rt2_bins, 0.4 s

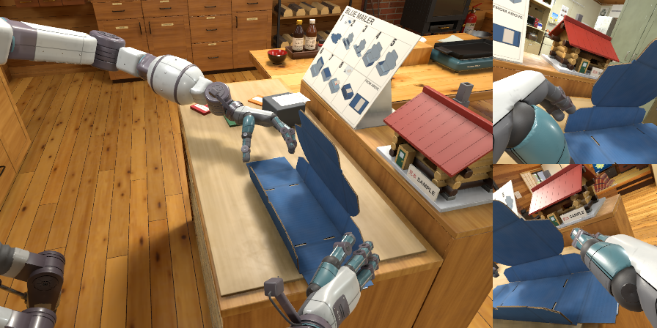R 756 -372 848, -3 86 -51, 100 7 5, 35, tips 72 128 92, 38 177 120, 6 189 126. L 818 46 841, -4 -84 -54, -96 19 -23, 110, tips 21 8 153, 30 -123 155, 6 -123 154. Base. Camera 538 -760 1388, 21 79 -57, 96 -26 -1

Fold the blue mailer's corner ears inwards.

0 169 127 122 150 136 124 180 128 128 128 128 128 128 128 128 128 130 128 125 105 163 153 20 128 128 128 128 128 128 128 128 128 128 128 128
